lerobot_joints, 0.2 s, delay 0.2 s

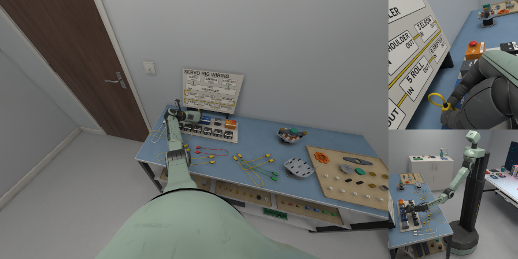R joints -5 42 49 -60 -77 144, 842 -134 81, 70 -33 -63, -41 -91 2, 1, tips 21 43 149, 21 72 151, 8 54 75, -14 51 67. Torso joints 619. Base. Head -8 50. Camera 105 -10 775, 64 -9 -76, -13 -99 0
{"j1.pos": -5.3, "j2.pos": 42.3, "j3.pos": 48.7, "j4.pos": -59.6, "j5.pos": -76.8, "j6.pos": 144.2, "grip.pos": 1, "thumb_x.pos": 20.8, "thumb_y.pos": 42.7, "thumb_z.pos": 148.7, "index_x.pos": 21.1, "index_y.pos": 71.6, "index_z.pos": 150.6, "middle_x.pos": 8.5, "middle_y.pos": 53.8, "middle_z.pos": 75.5, "ring_x.pos": -13.7, "ring_y.pos": 51.4, "ring_z.pos": 67.5, "t1.pos": 618.7, "forward.pos": 0.0, "left.pos": 0.0, "turn_left.pos": 0.0, "pan.pos": -7.6, "tilt.pos": 49.8}

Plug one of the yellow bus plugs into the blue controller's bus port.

{"j1.pos": -5.3, "j2.pos": 44.6, "j3.pos": 42.4, "j4.pos": -59.7, "j5.pos": -75.9, "j6.pos": 146.0, "grip.pos": 0, "thumb_x.pos": 23.9, "thumb_y.pos": 74.3, "thumb_z.pos": 135.2, "index_x.pos": 27.1, "index_y.pos": 39.1, "index_z.pos": 135.6, "middle_x.pos": 8.4, "middle_y.pos": 53.9, "middle_z.pos": 75.5, "ring_x.pos": -13.7, "ring_y.pos": 51.4, "ring_z.pos": 68.0, "t1.pos": 618.3, "forward.pos": 0.0, "left.pos": 0.0, "turn_left.pos": 0.0, "pan.pos": -7.5, "tilt.pos": 49.8}
